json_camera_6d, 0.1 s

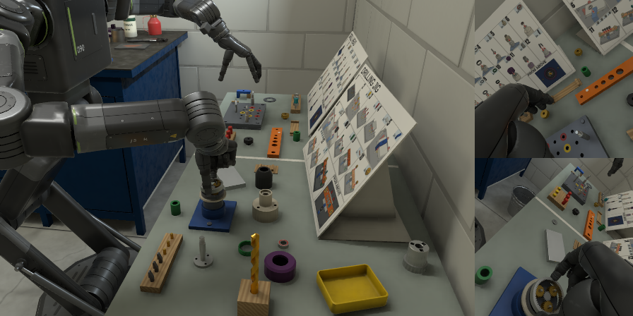R -56 50 864, 3 87 49, 13 -49 86, 30, tips 15 14 124, 15 74 125, 6 45 63, -10 43 55, -22 42 51. L 5 -258 1286, 1 89 46, -99 -5 12, 96, tips 15 12 123, 21 -106 124, 4 -106 125, -13 -107 122, -28 -104 102. Base. Camera 1334, -1 -89 -46
{"right": {"position": [-0.056, 0.050, 0.864], "rotation": [-0.991, -0.041, 0.127, 0.131, -0.487, 0.863], "gripper": 0.030, "thumb": [0.015, 0.014, 0.124], "index": [0.015, 0.074, 0.125], "middle": [0.006, 0.045, 0.063], "ring": [-0.010, 0.043, 0.055], "little": [-0.022, 0.042, 0.051]}, "left": {"position": [0.005, -0.258, 1.286], "rotation": [-0.128, 0.456, -0.880, -0.992, -0.052, 0.117], "gripper": 0.096, "thumb": [0.015, 0.012, 0.123], "index": [0.021, -0.106, 0.124], "middle": [0.004, -0.106, 0.125], "ring": [-0.013, -0.107, 0.122], "little": [-0.028, -0.104, 0.102]}, "base": [0.000, 0.000, 0.000]}

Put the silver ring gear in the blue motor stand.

{"right": {"position": [-0.056, 0.053, 0.866], "rotation": [-0.991, -0.041, 0.127, 0.131, -0.487, 0.863], "gripper": 0.015, "thumb": [0.016, 0.027, 0.122], "index": [0.017, 0.062, 0.123], "middle": [0.006, 0.045, 0.062], "ring": [-0.010, 0.043, 0.056], "little": [-0.022, 0.042, 0.051]}, "left": {"position": [0.005, -0.258, 1.286], "rotation": [-0.128, 0.456, -0.881, -0.992, -0.051, 0.118], "gripper": 0.096, "thumb": [0.015, 0.012, 0.123], "index": [0.021, -0.106, 0.124], "middle": [0.004, -0.106, 0.125], "ring": [-0.013, -0.107, 0.122], "little": [-0.028, -0.104, 0.102]}, "base": [0.000, 0.000, 0.000]}
